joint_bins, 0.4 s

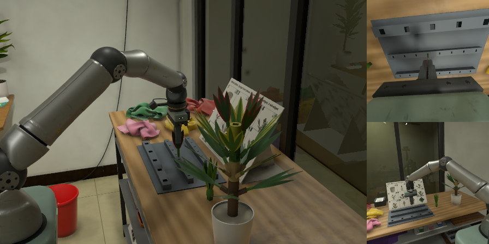R joints -23 51 19 68 -17 63 43, 582 363 110, 0 0 -100, 0 100 0, 2. Torso joints 504. Base. Camera 229 -918 703, 26 89 -37, 96 -29 -2

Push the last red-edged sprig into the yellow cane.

143 91 137 156 126 135 94 0 128 128 128 128
